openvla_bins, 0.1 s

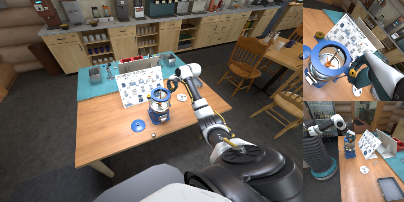R 146 -87 816, 2 67 75, -63 -57 53, 18, tips 16 31 124, 23 63 125, 5 64 125, -10 41 57, -21 40 52. Base. Head -25 48. Camera 839, 0 -67 -74

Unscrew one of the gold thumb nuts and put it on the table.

128 128 128 128 107 104 9 128 128 128 128 128 128 128 128 128 128 128 128 128 128 128 128 128 128 128 128
